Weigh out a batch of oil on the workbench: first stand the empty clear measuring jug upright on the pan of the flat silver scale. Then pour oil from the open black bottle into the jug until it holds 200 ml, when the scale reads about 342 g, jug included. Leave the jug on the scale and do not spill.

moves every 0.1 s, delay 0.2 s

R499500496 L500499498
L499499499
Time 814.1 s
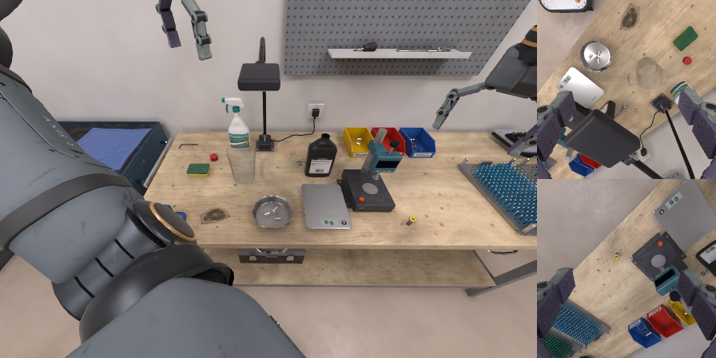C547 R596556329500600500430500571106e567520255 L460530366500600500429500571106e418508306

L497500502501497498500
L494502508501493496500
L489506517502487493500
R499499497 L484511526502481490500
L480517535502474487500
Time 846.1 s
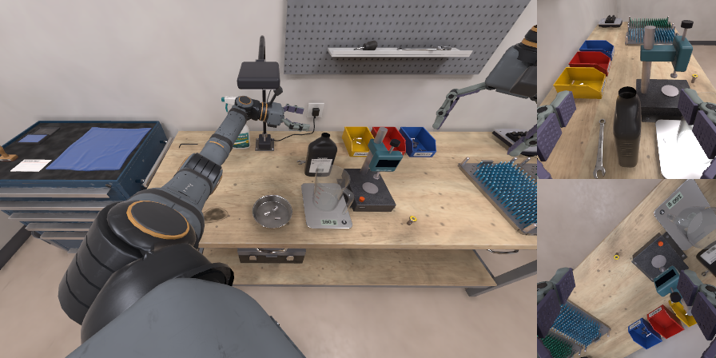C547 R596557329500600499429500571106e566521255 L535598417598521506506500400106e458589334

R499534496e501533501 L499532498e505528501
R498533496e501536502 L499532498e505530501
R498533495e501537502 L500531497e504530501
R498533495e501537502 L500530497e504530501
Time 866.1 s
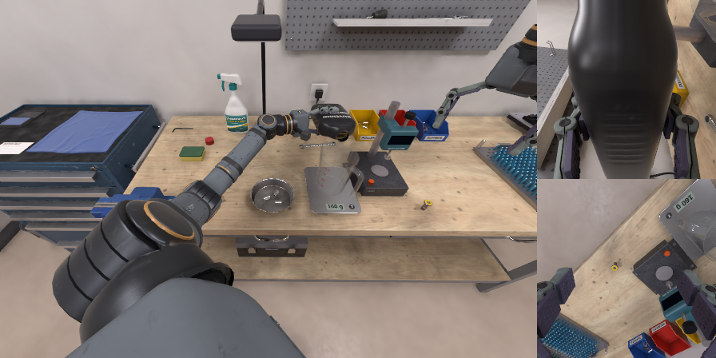C546 R596555332500600499429500571106e566520258 L554591410597502524501599488056e456601327

hold
hold
hold
hold
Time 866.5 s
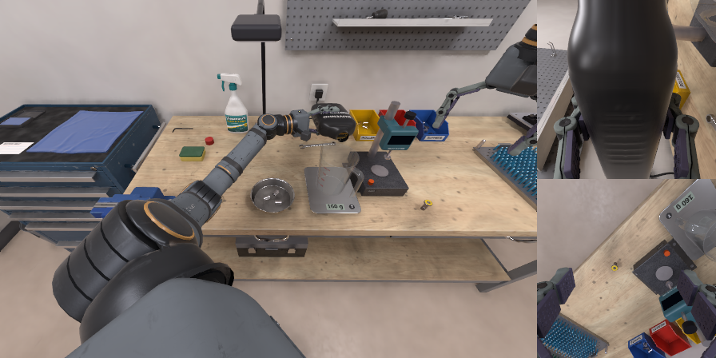C546 R596555332500600499429500571106e566520258 L554591410597502524501599488056e456601327

L499497498
L499497498501500500500
hold
L499497498502500500500
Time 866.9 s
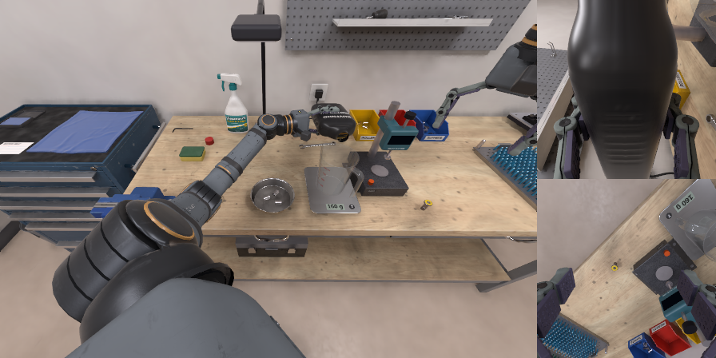C546 R596555332500600499429500571106e566520258 L554591410597502524501599488056e456601327

L499497498
hold
hold
hold
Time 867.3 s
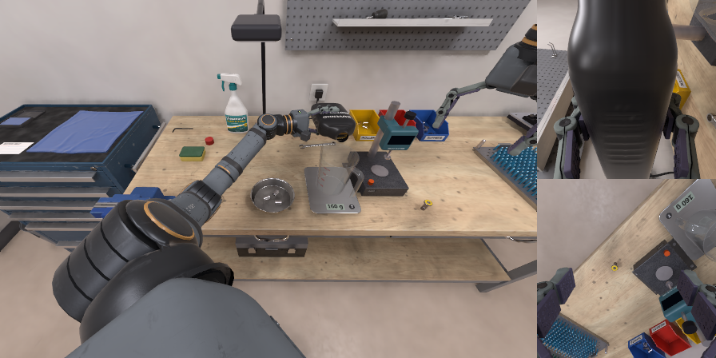C546 R596555332500600499429500571106e566520258 L554591410597502524501599489056e456601327

hold
hold
L500496498
L500496498501499499500
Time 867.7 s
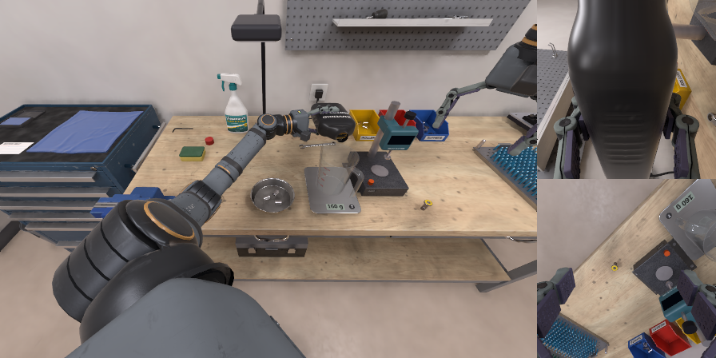C546 R596555332500600499429500571106e566520258 L554591410597502524501599489056e456601327

L500495498
L499496497502500499500
hold
hold
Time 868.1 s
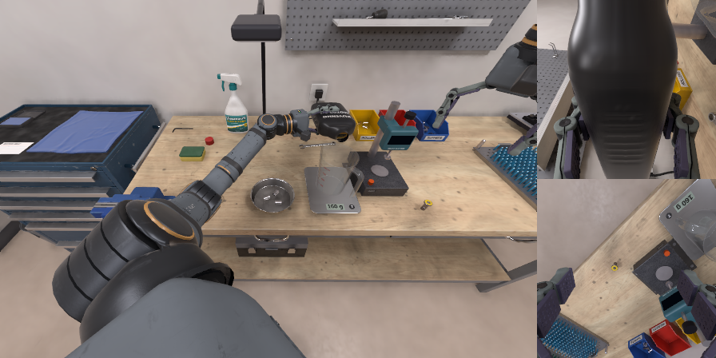C546 R596555332500600499429500571106e566520258 L554591410597501525501600490056e456601326

L499497498501500500500
hold
hold
L500497497
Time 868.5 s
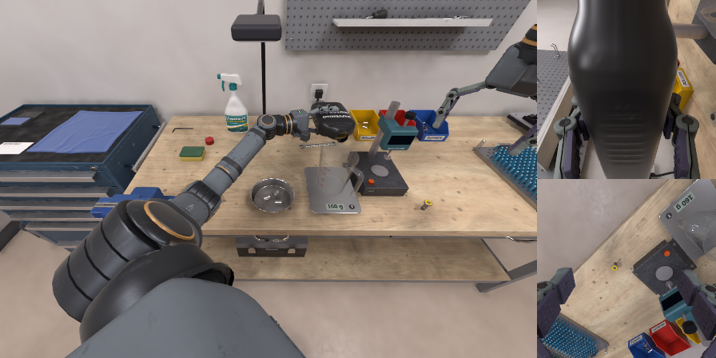C546 R596555332500600499429500571106e566520258 L554591410597501524501600491056e456601327

hold
hold
hold
L500497498
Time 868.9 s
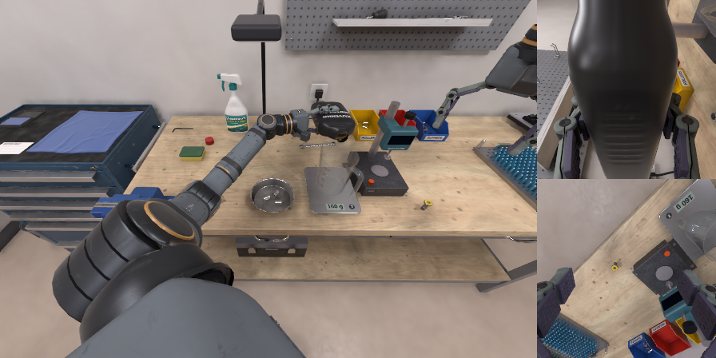C546 R596555332500600499429500571106e566520258 L554591410597501524501600491056e456601326

hold
L500496498501500500500
hold
L500496498502500500500
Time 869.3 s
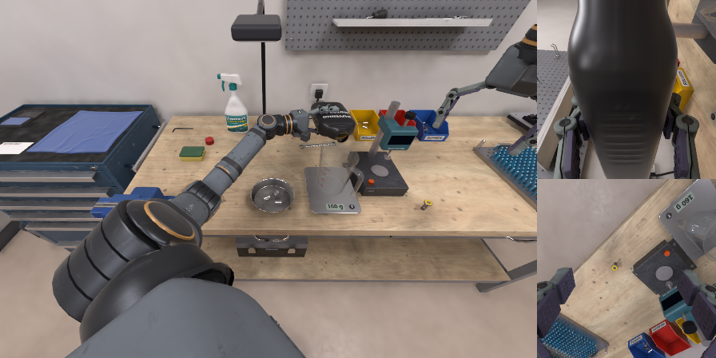C546 R596555332500600499429500571106e566520258 L554591410597501524501600491056e456601327

hold
hold
hold
hold
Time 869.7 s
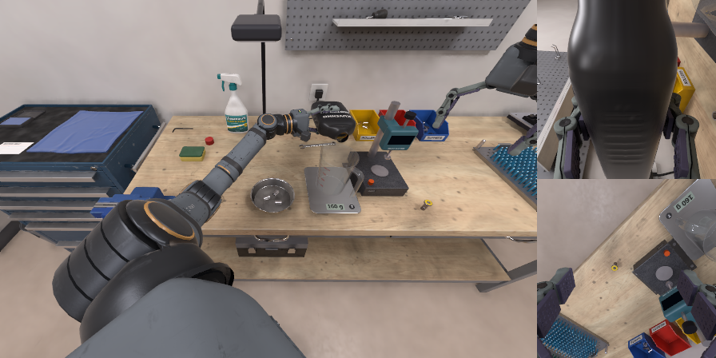C546 R596555332500600499429500571106e566520258 L554591410597501524501600493056e456601327

hold
hold
L500497497501500500500
hold
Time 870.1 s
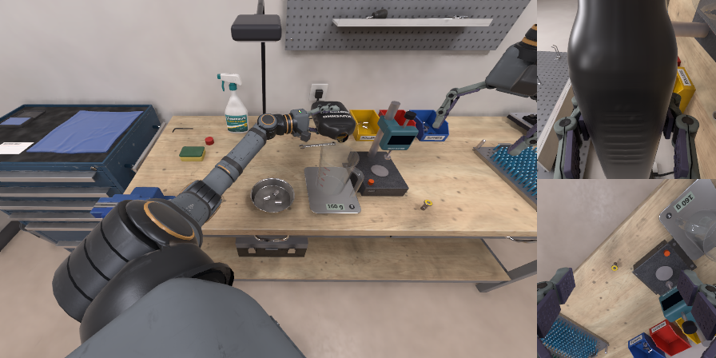C546 R596555332500600499429500571106e566520258 L554591410597501524501600493056e456601327

hold
L500496498501500500500
hold
hold
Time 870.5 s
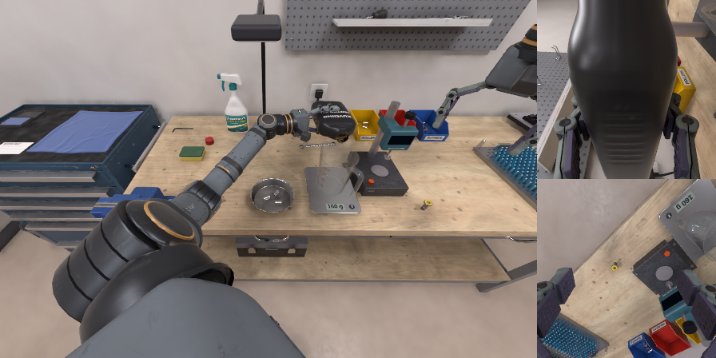C546 R596555332500600499429500571106e566520258 L554591410597501524501600493056e456601327

L500496498
L500496498501500499500
hold
hold
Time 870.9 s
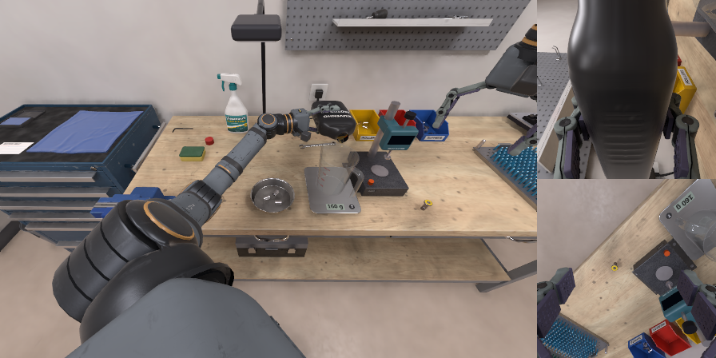C546 R596555332500600499429500571106e566520258 L554590410597501524501600494056e456601327

hold
hold
hold
L499497497
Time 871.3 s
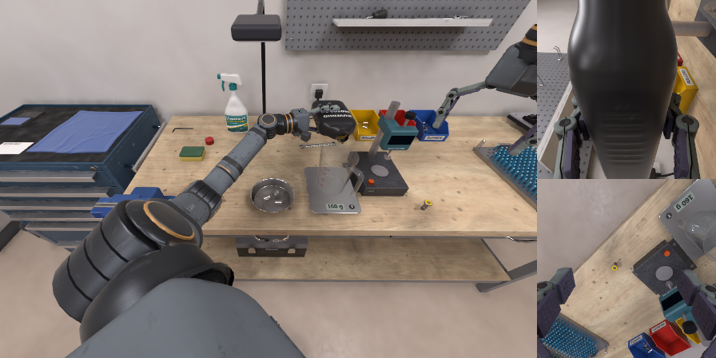C546 R596555332500600499429500571106e566520258 L554590410597500524501600495056e456601327

L499497497501500500500
L499496497
L499496497
L499496497501500500500
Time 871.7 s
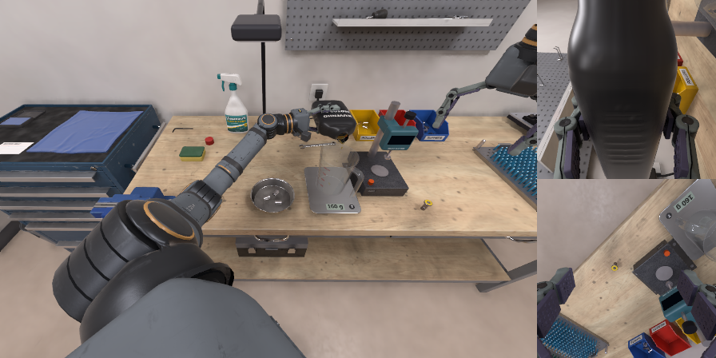C546 R596555332500600499429500571106e566520258 L554590410597500524501600495056e456601327

hold
L499497498501500500500
hold
hold
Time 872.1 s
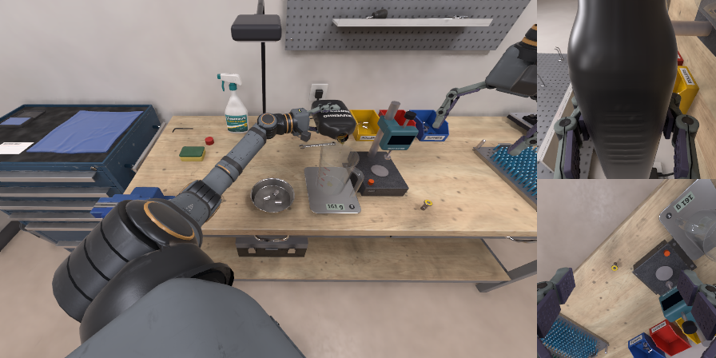C546 R596555332500600499429500571106e566520258 L554590410597500524501600496056e456601327

hold
hold
hold
hold
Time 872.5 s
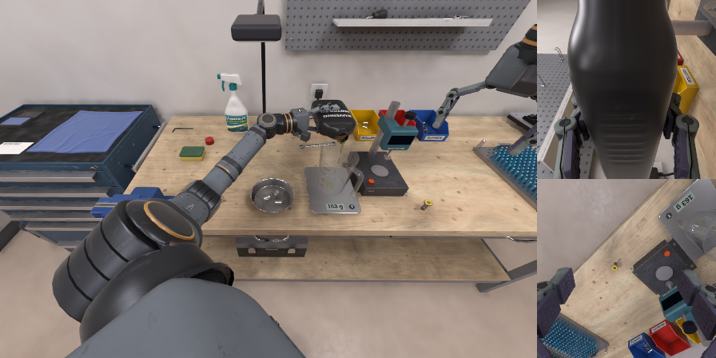C546 R596555332500600499429500571106e566520258 L554590410597500524501600496056e456601327

hold
hold
hold
hold
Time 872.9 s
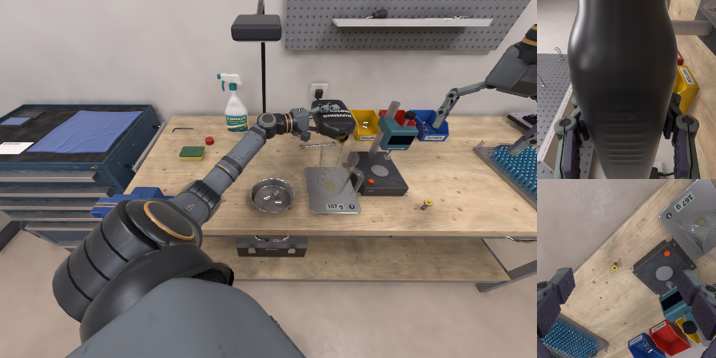C546 R596555332500600499429500571106e566520258 L554590410597500524501600496056e456600327

hold
hold
hold
hold
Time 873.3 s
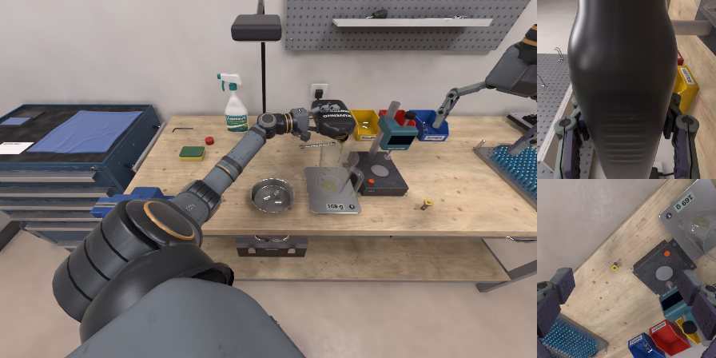C546 R596555332500600499429500571106e566520258 L554590410597500524501600496056e456600327

hold
hold
hold
hold
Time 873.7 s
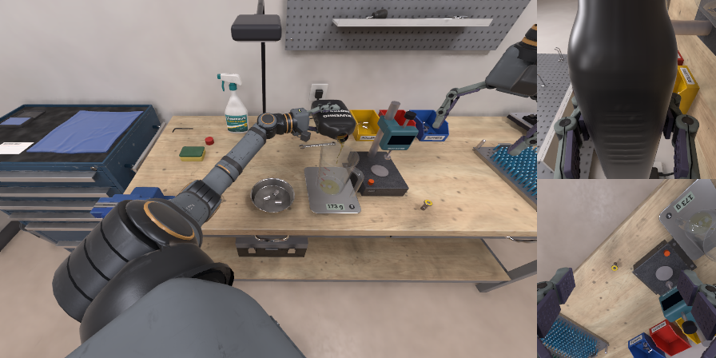C546 R596555332500600499429500571106e566520258 L554590410597500524501600496056e456600327

hold
hold
hold
hold
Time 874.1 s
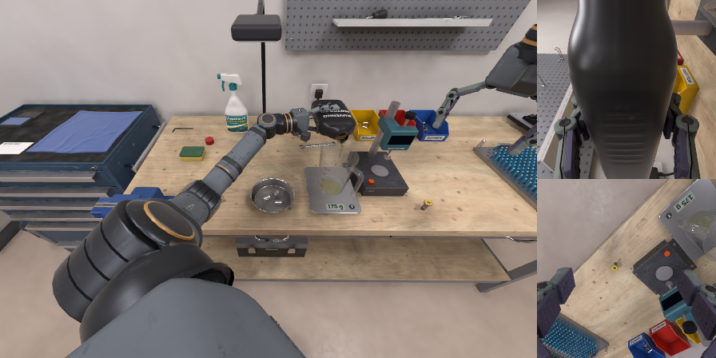C546 R596555332500600499429500571106e566520258 L554590410597500524501600496056e456600327

hold
hold
hold
hold
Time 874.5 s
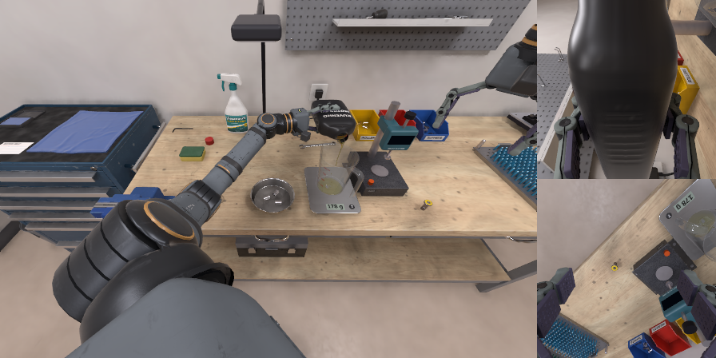C546 R596555332500600499429500571106e566520258 L554590410597500524501600496056e456600327

hold
hold
hold
hold
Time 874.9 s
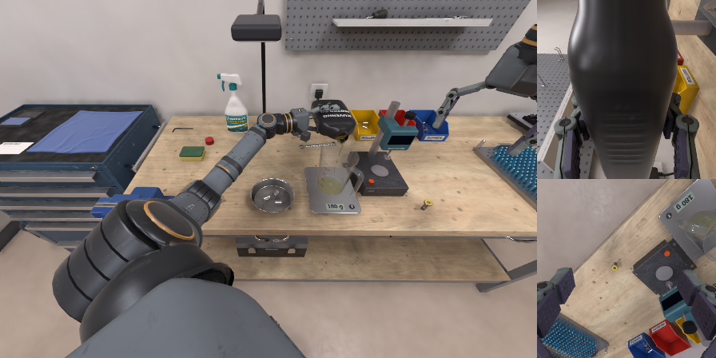C546 R596555332500600499429500571106e566520258 L554590410597500524501600496056e456600327

hold
hold
hold
hold
